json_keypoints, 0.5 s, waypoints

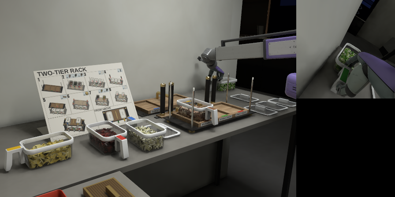R 870 169 866, 17 5 -99, 32 -95 1, 54, tips 15 12 122, 24 81 123, 7 82 123, -9 32 78, -18 32 70. Base. Camera -870 999 1274, 94 -21 -27, -21 -98 0
{"arm": {"points": [850.3, 163.3, 984.0, 858.1, 204.0, 865.4, 882.1, 133.7, 866.1], "thumb": [15.0, 12.1, 122.2], "index": [23.9, 80.8, 122.9], "middle": [6.5, 82.1, 122.9], "ring": [-8.7, 31.8, 78.3], "little": [-18.1, 32.4, 70.4]}, "base": [0.0, 0.0, 0.000]}

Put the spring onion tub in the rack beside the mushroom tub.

{"arm": {"points": [850.2, 163.2, 984.2, 861.1, 195.0, 865.8, 879.0, 142.6, 866.3], "thumb": [19.0, 53.2, 108.9], "index": [21.7, 57.4, 119.1], "middle": [5.2, 58.7, 116.9], "ring": [-8.6, 29.9, 71.6], "little": [-15.7, 31.6, 63.2]}, "base": [0.2, 0.0, 0.000]}
